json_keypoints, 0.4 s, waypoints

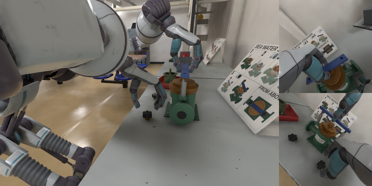R 561 -54 71, 0 0 -100, 100 3 0, 55, tips 21 20 153, 30 96 155, 5 96 154. L 716 13 199, 4 2 -100, -97 24 -3, 22, tips 22 -36 153, 30 -79 154, 5 -79 154. Camera 574 -556 323, -8 92 -38, 100 7 -4
{"right": {"points": [560.3, -53.5, 191.1, 523.0, -54.6, 71.0, 598.1, -52.4, 71.1], "thumb": [21.3, 20.3, 153.0], "index": [29.5, 95.8, 154.7], "middle": [5.3, 95.8, 154.3]}, "left": {"points": [710.9, 10.0, 319.0, 695.0, 17.9, 198.4, 736.1, 7.7, 199.8], "thumb": [21.8, -36.1, 152.9], "index": [30.0, -79.0, 154.2], "middle": [5.2, -78.9, 154.2]}}

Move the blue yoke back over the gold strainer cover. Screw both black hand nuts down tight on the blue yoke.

{"right": {"points": [559.7, -53.6, 191.4, 522.4, -54.7, 71.3, 597.7, -52.5, 71.5], "thumb": [21.4, 20.0, 153.0], "index": [29.5, 95.9, 154.6], "middle": [5.3, 95.9, 154.2]}, "left": {"points": [709.1, 9.9, 314.4, 700.4, 16.1, 194.1, 727.1, 9.5, 195.0], "thumb": [23.7, -56.2, 147.0], "index": [30.1, -67.2, 150.9], "middle": [5.6, -71.3, 150.9]}}
